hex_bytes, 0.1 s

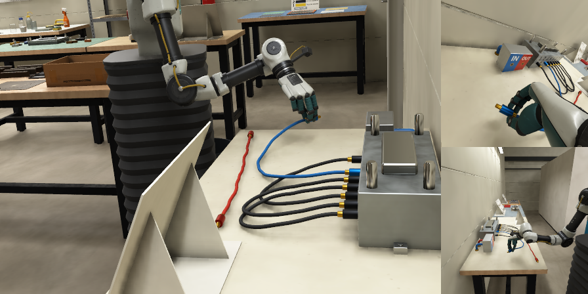R 225 446 1681, 15 99 6, 39 0 -92, 11, tips 14 31 124, 24 59 126, 6 56 126, -10 43 56, -22 42 51. Base. Camera 521, -3 29 96, 100 9 0

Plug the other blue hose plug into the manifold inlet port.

800800800800800800FFF800800800800800800800800800800800800800800800800800800
